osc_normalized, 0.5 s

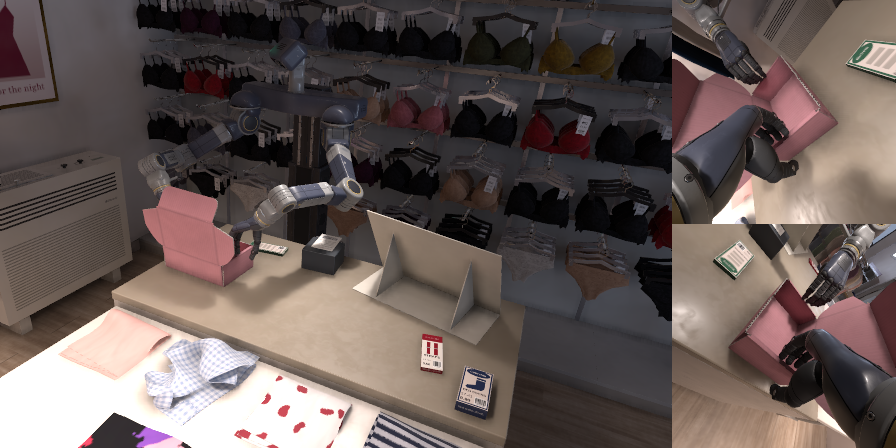R 608 -124 92, 21 1 -98, 2 100 1, 42, tips 15 18 124, 22 76 125, 5 75 126, -12 75 122, -28 77 109. L 614 157 93, 22 -3 -98, 4 100 -2, 42, tips 15 -18 124, 21 -75 125, 4 -75 125, -13 -75 122, -27 -78 109. Base. Camera 1716 939 820, -84 -36 -41, -42 90 7

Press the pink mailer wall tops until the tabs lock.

[-0.003, -0.026, 0.060, 0.000, 0.000, 0.000, 0.13, 0.000, 0.000, 0.000, -0.007, 0.011, 0.001, 0.000, 0.006, -0.003, 0.000, 0.000, 0.000, 0.000, 0.000, 0.000, -0.001, -0.002, 0.001, 0.000, 0.000, 0.000, 0.12, 0.000, 0.000, 0.000, -0.008, -0.003, 0.001, 0.000, 0.000, 0.000, 0.000, 0.000, 0.000, 0.000, 0.000, 0.000, 0.000, 0.000, 0.000]
